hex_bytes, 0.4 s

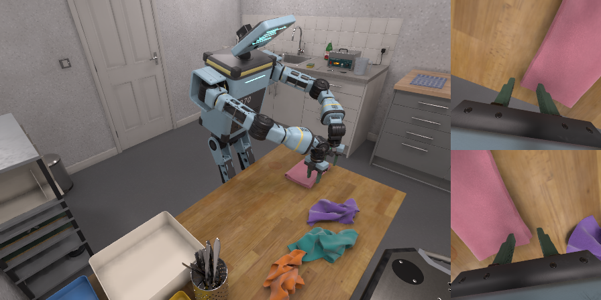R 428 847 1007, 0 100 0, 57 0 -82, 45. L 561 846 1145, 0 100 0, -83 0 55, 45. Base. Camera 1651, -2 54 84, 100 4 0

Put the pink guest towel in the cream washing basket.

78A73E6DD7F3801B0E8F978A8B86D57F88054F2935800800800
